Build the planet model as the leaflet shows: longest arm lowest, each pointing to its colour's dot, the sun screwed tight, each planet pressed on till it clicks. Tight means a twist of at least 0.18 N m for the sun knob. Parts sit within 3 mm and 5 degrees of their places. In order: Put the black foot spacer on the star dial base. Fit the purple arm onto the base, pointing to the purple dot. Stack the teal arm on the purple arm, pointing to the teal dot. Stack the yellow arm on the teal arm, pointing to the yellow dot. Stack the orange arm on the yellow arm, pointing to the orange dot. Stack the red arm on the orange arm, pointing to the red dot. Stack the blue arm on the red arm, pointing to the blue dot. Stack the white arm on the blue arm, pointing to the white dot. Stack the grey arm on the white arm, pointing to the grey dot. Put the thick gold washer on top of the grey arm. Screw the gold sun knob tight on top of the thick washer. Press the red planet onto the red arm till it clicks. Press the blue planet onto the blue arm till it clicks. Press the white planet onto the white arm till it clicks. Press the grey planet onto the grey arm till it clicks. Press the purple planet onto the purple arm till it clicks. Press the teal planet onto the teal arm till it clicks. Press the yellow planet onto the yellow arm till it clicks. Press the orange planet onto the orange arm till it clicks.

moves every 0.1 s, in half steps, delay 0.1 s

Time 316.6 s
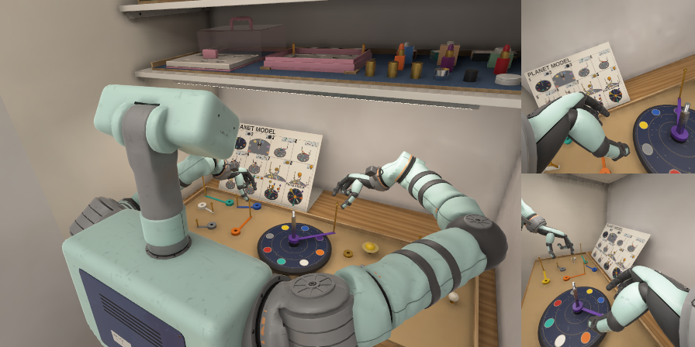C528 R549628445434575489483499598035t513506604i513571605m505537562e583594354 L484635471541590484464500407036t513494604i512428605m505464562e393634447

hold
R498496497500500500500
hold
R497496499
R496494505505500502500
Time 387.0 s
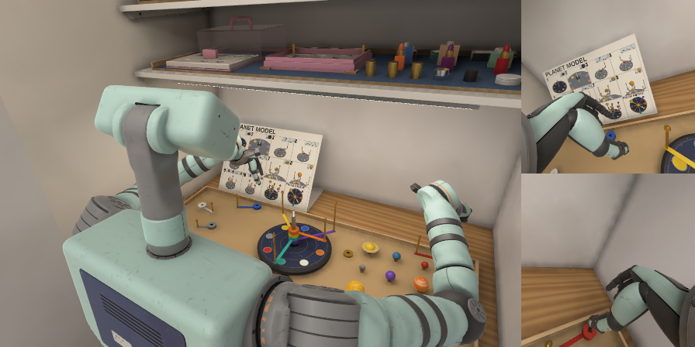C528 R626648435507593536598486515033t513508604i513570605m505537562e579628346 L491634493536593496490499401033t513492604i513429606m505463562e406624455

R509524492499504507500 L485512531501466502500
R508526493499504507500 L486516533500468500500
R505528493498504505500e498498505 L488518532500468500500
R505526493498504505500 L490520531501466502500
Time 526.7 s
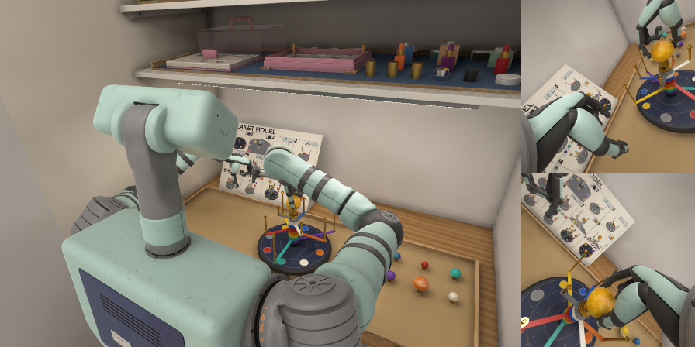C528 R517634454500600500553500585023t503514605i522563606m505537559e556610383 L479634486508599485411500454031t513491605i513431605m505464563e398627452

Rt511510499
Rt506500500i496500500
Rt504498500i498502500
Rt502496500i498504500
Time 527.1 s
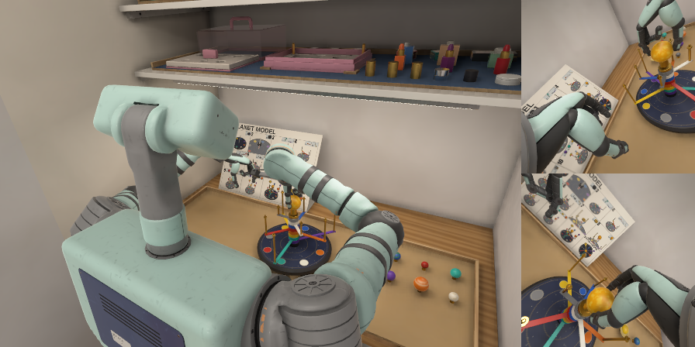C528 R517634454500600500553500585027t513512605i512565606m505537559e556610383 L479634486508599485411500454031t513491605i513431605m505464563e398627452

Rt499497500i502503500
Rt490499500i509501500
Rt483503500i517497500
Rt481507499i519494500
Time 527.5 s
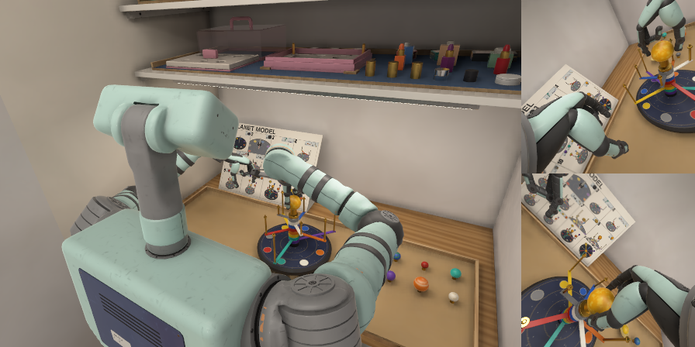C528 R517634454500600500553500585032t512508605i514568606m505537559e556610383 L479634486508599485411500454031t513491605i513431605m505464563e398627452

Rt487508499i512492500
Rt496510499i503491499
Rt504512500i496489498
Rt507512500i494489498
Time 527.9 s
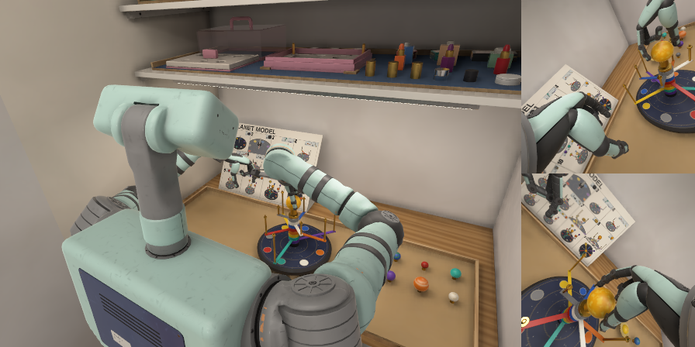C528 R517634454500600500553500585021t494515604i531561606m505537559e556610383 L479634486508599485411500454031t513491605i513431605m505464563e398627452

Rt508507501i495492499
Rt509506501i494493499
Rt510505500i493494498
Rt512505500i492494498
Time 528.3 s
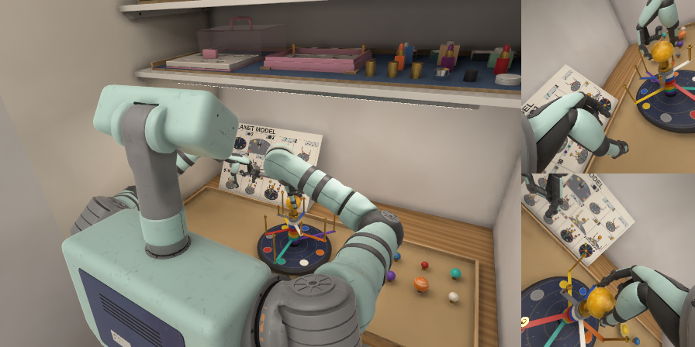C528 R517634454500600500553500585017t497518605i528559606m505537559e556610383 L479634486508599485411500454031t513491605i513431605m505464563e398627452

Rt513506499i491494498
Rt513507499i490494499
Rt513508499i491493499
Rt511509499i492491499
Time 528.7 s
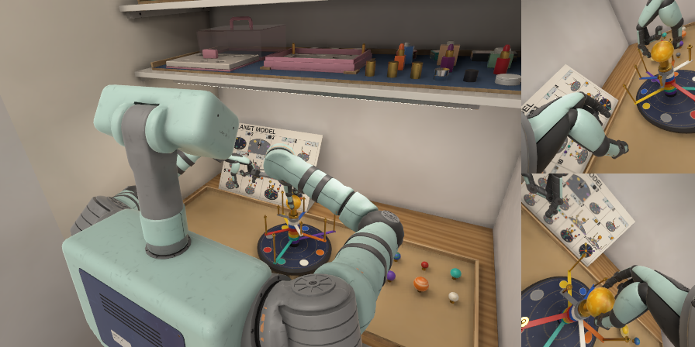C528 R517634454500600500553500585024t506513605i519563606m505537559e556610383 L479634486508599485411500454031t513491605i513431605m505464563e398627452

Rt509510498
Rt505498500i497501500
Rt503495500i499505500
Rt500495500
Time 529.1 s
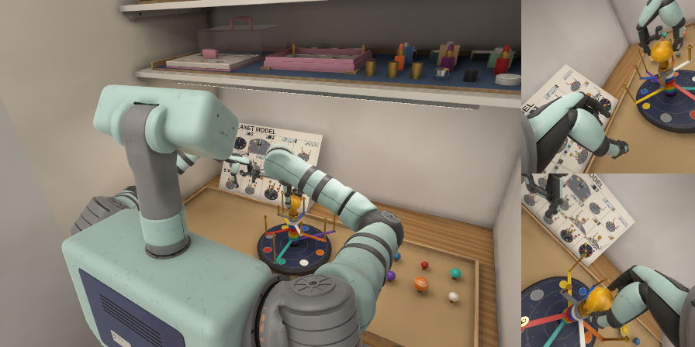C528 R517634454500600500553500585027t514511605i511565606m505537559e556610383 L479634486508599485411500454031t513491605i513431605m505464563e398627452

Rt493497500i506503500
Rt485501500i514499500
Rt481506499i519495499
Rt484508499i515492499
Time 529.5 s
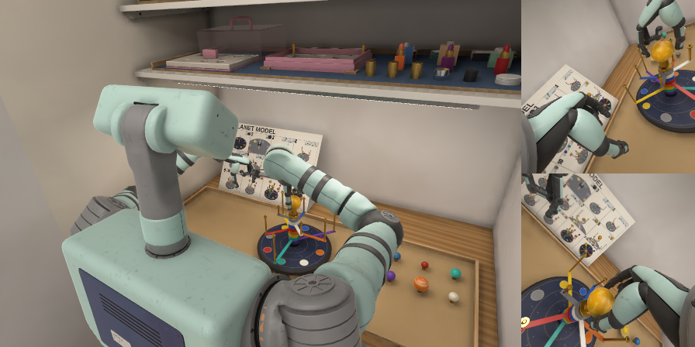C528 R517634454500600500553500585032t506508605i520568606m505537559e556610383 L479634486508599485411500454031t513491605i513431605m505464563e398627452

Rt492509499i507492499
Rt501511501i499490500
Rt507512501i495489499
Rt509508501i495491499
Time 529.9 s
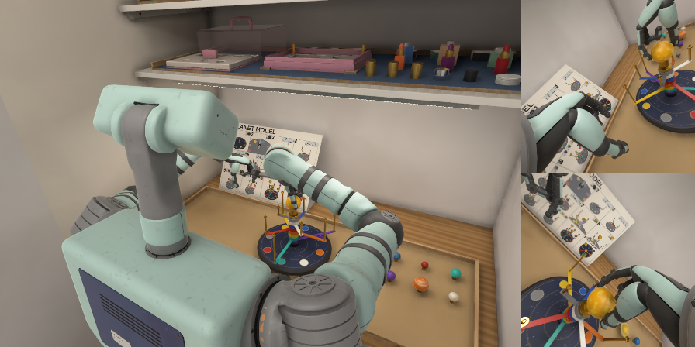C528 R517634454500600500553500585018t495518605i530559605m505537559e556610383 L479634486508599485411500454031t513491605i513431605m505464563e398627452

Ri494492498
Rt509506500i493493498
Rt511505500i492494498
Rt512506499i491494498
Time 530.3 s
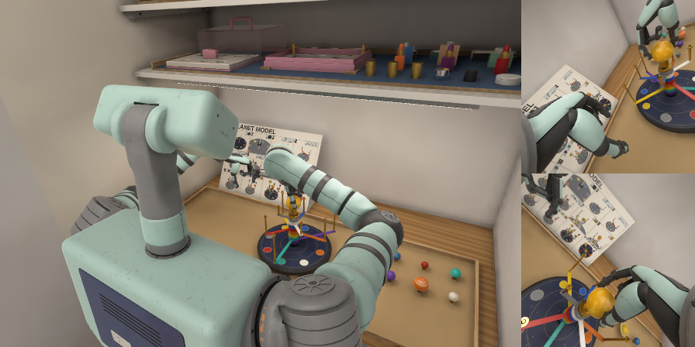C528 R517634454500600500553500585019t498517605i528560606m505537559e556610383 L479634486508599485411500454031t513491605i513431605m505464563e398627452

Rt513506499i490494498
Rt513508499i490493499
Rt513509499i492491499
Ri494490499
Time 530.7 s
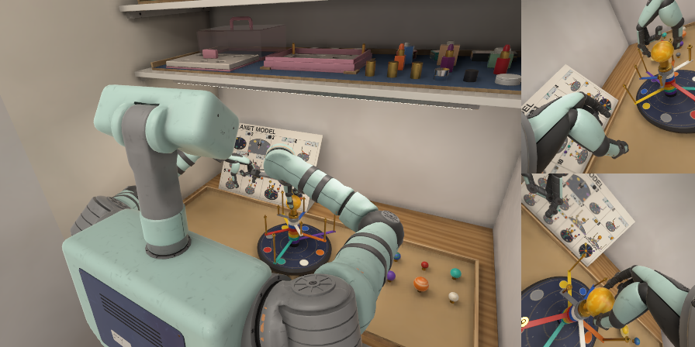C528 R517634454500600500553500585025t508513605i516564606m505537559e556610383 L479634486508599485411500454031t513491605i513431605m505464563e398627452

Rt505499500i496500500
Rt503496500i498503500
Rt501495500i499504500
Rt497497500i504503500
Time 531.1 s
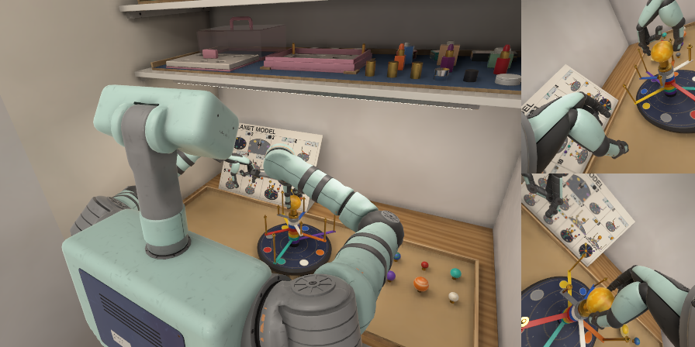C528 R517634454500600500553500585029t514510605i511566606m505537559e556610383 L479634486508599485411500454031t513491605i513431605m505464563e398627452

R501498497t489499500i511501500
Rt482504500i518496500
Rt482507499i518493500
Rt489509499i511492499
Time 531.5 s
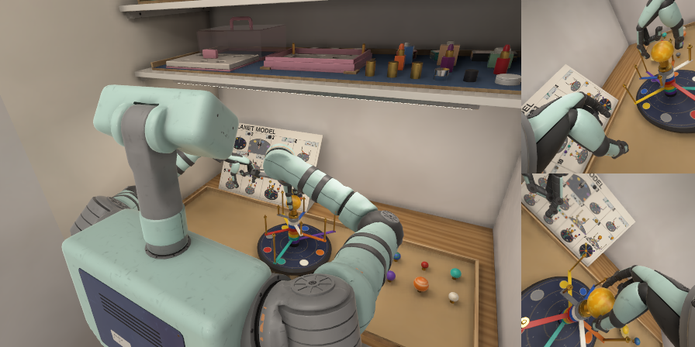C528 R517634454500600500553500585030t502509605i524567606m505537559e556610383 L479634486508599485411500454031t513491605i513431605m505464563e398627452

Rt498511500i501490499
Rt505512500i495489498
Rt507511500i494489498
Rt508507501i495493499
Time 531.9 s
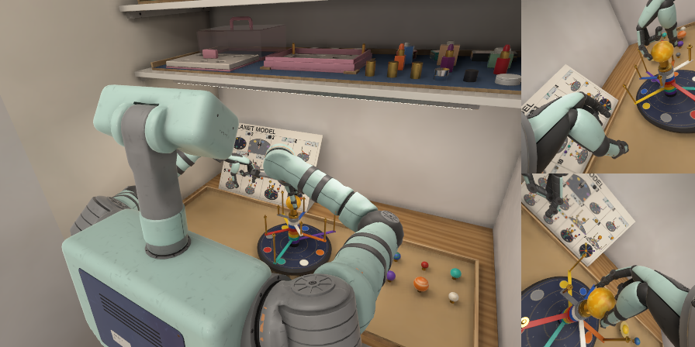C528 R517634454500600500553500585017t496518605i530558605m505537559e556610383 L479634486508599485411500454031t513491605i513431605m505464563e398627452

Rt509506500i494494499
Rt510506500i492494499
Rt511506499i491495498
Rt513507499i491494498
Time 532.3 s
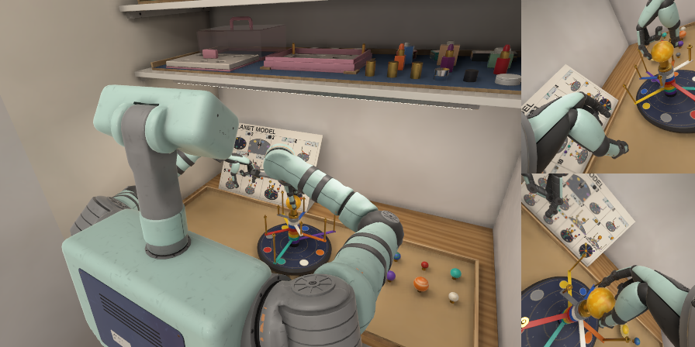C528 R517634454500600500553500585020t499516605i526560606m505537559e556610383 L479634486508599485411500454031t513491605i513431605m505464563e398627452

Rt513508499i491494498
Rt513509499i492492499
Rt511510499i493492499
hold
